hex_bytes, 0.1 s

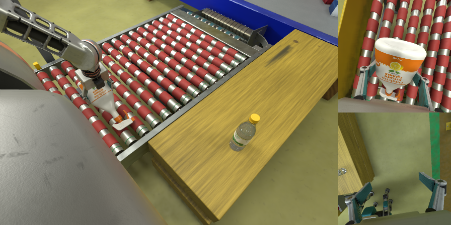R 636 311 -75, 0 100 0, 67 0 -75, 144. L -308 615 537, -18 96 21, 74 -1 67, 101. Camera 724, 0 82 58, 100 0 0

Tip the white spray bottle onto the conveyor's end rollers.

8008008008008008000008BE7BB89380485B80C601
